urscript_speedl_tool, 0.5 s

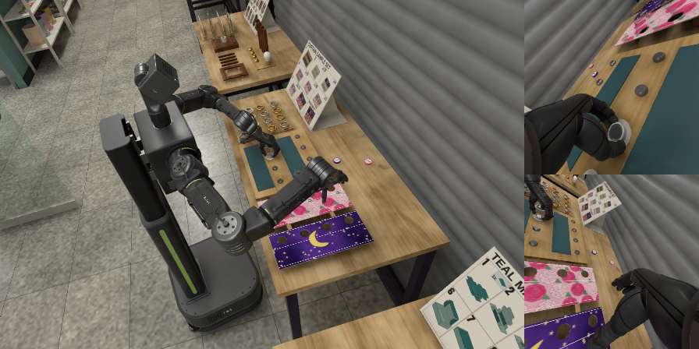R 114 867 783, 0 100 0, 52 0 85, 81, tips 13 -10 103, 18 89 104, 3 89 105, -11 90 102, -24 88 86. L -100 1051 1198, 0 100 0, -98 0 18, 27, tips 13 -19 104, 20 -58 105, 5 -60 105, -8 -34 52, -18 -33 48. Base. Camera 1065, -9 70 71, 99 13 0

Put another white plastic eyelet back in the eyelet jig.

speedl(in_tool([0.000, 0.000, 0.000, 0.00, 0.00, 0.00]), a=5) # right
rq_move(0) # right
set_thumb([0.000, 0.000, 0.000]) # right
set_index([0.000, 0.000, 0.000]) # right
set_middle([0.000, 0.000, 0.000]) # right
set_ring([0.000, 0.000, 0.000]) # right
set_little([0.000, 0.000, 0.000]) # right
speedl(in_tool([0.000, 0.000, 0.000, 0.00, 0.00, 0.00]), a=5) # left
rq_move(139) # left
set_thumb([-0.001, 0.007, 0.001]) # left
set_index([0.000, -0.005, 0.000]) # left
set_middle([0.000, -0.005, 0.001]) # left
set_ring([0.000, 0.000, 0.000]) # left
set_little([0.000, 0.000, 0.000]) # left
set_base([0.000, 0.000, 0.000])
